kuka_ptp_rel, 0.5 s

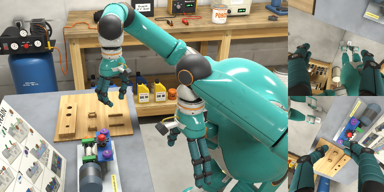R joints 152 58 -90 94 126 -96 48, 453 -81 226, 1 0 -100, 94 34 1, 37, tips 0 -28 147, 12 25 147, -12 28 147. L joints 136 89 -69 112 -56 111 -30, 394 266 229, 0 0 -100, 0 -100 0, 126, tips 0 75 145, 12 -74 147, -12 -74 147. Torso joints 383. Base. Camera 716 741 742, -35 -79 -51, -91 41 -1

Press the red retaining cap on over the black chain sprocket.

R: PTP_REL {A1 1.40, A2 2.68, A3 1.37, A4 3.75, A5 1.57, A6 -1.07, A7 2.20}
R: GRIP(60.1)
R: SET_thumb({thumb_x 0.0, thumb_y -1.0, thumb_z 0.1})
R: SET_index({index_x 0.0, index_y 4.5, index_z -0.5})
L: PTP_REL {A1 0.02, A2 -0.02, A3 0.01, A4 0.03, A5 0.02, A6 0.00, A7 0.06}
